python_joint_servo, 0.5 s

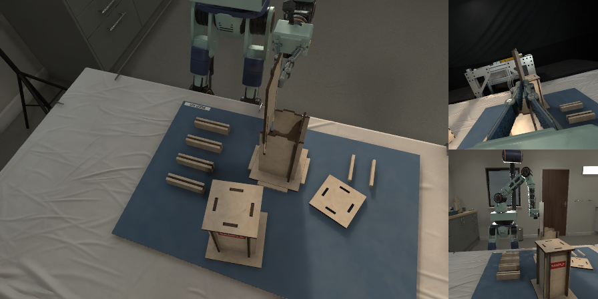R joints -70 48 -9 127 63 -82 -2, 474 323 311, 100 3 0, 3 -100 0, 5. Torso joints 387. Base. Camera 1000 425 838, -47 -25 -85, -35 93 -8
arm.servo_j([-1.230, 0.846, -0.149, 2.217, 1.107, -1.435, -0.029])
arm.gripper.move(0.005)
torso.move(0.387)
base.move(0.000, 0.000, 0.000)

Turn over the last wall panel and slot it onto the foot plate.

arm.servo_j([-1.228, 0.883, -0.145, 2.199, 1.110, -1.444, -0.013])
arm.gripper.move(0.000)
